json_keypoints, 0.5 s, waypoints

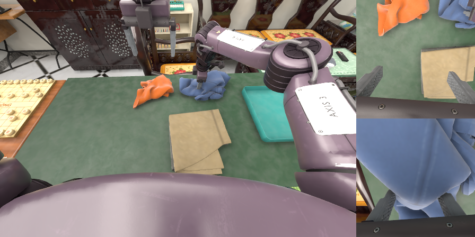R 687 -98 821, 24 0 -97, -97 0 -24, 69. L 503 93 1094, 0 0 -100, 0 -100 0, 110. Base. Head 2 58. Camera 126 3 1299, 53 2 -85, 4 -100 0
{"right": {"points": [658.2, -98.4, 937.2, 730.1, -98.3, 831.4, 643.7, -98.3, 810.1]}, "left": {"points": [503.6, 93.2, 1214.3, 503.3, 28.3, 1094.2, 503.4, 158.3, 1094.4]}, "base": [0.0, 0.0, 0.000], "head": [0.036, 1.005]}

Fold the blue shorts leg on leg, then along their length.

{"right": {"points": [657.2, -98.7, 937.2, 723.1, -98.6, 830.1, 650.4, -98.6, 811.7]}, "left": {"points": [503.5, 93.3, 1214.3, 503.4, 28.4, 1094.2, 503.4, 158.4, 1094.3]}}
